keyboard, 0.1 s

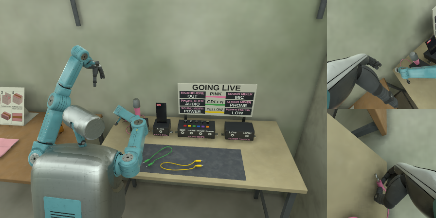R -332 967 1488, 44 84 32, -56 -2 83, 3, tips 18 33 107, 19 58 109, 6 44 74. L -414 521 1246, 0 100 0, -17 0 -99, 96, tips 15 12 123, 21 -106 124, 4 -106 125. Base. Camera 967, -3 51 86, 100 6 0

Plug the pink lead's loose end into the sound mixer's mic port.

R> x3 thumb 1 6 -4 index 2 -5 -4 middle 0 0 -3
